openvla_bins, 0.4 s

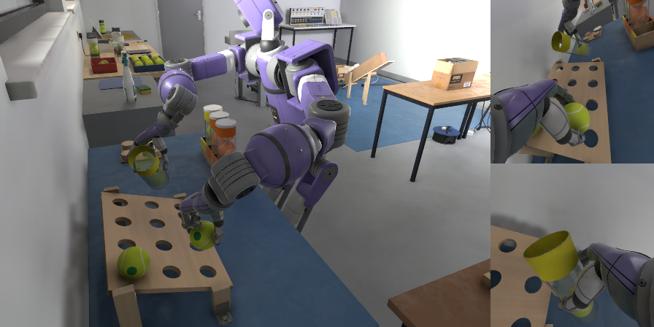R -283 10 1011, 1 95 31, -100 2 -5, 67, tips 15 6 125, 24 88 126, 6 88 126, -10 43 56. L -92 157 765, 0 87 48, 80 29 -52, 57, tips 15 -11 124, 24 -83 126, 6 -84 125, -10 -41 59. Base. Camera 668, 0 -89 -46

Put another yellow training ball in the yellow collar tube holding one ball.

128 128 128 128 128 128 140 128 128 128 128 128 128 128 128 128 128 128 128 80 74 147 159 92 98 115 128 128 128 128 127 128 128 128 128 128 128 127 128 128 128
